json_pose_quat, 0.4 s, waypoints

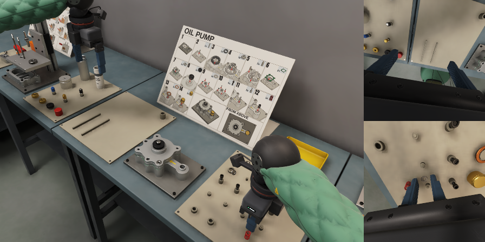R 662 -282 806, 0 0 -100, 100 0 0, 27. L 699 360 983, -1 0 -100, 0 -100 0, 110. Base. Camera 251 -380 1388, 62 50 -61, 64 -77 3
{"right": {"position": [0.662, -0.282, 0.806], "rotation": [0.000, 0.706, 0.708, 0.001], "gripper": 0.027}, "left": {"position": [0.699, 0.360, 0.983], "rotation": [0.002, -1.000, -0.001, 0.003], "gripper": 0.110}, "base": [0.000, 0.000, 0.000]}

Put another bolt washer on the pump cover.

{"right": {"position": [0.662, -0.281, 0.797], "rotation": [0.002, 0.706, 0.708, 0.000], "gripper": 0.021}, "left": {"position": [0.698, 0.360, 0.983], "rotation": [0.001, -1.000, -0.001, 0.003]}}
